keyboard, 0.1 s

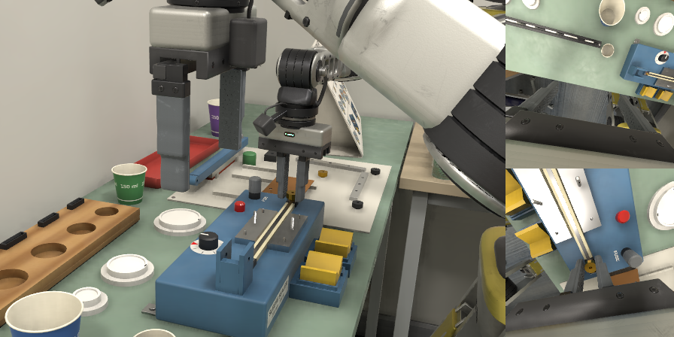R 80 355 934, 0 100 0, -90 0 44, 21. L -34 149 477, 0 100 0, 31 0 95, 110. Base. Camera 1261, 1 32 95, 100 -4 0

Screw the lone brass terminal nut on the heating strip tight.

R> e3 x3
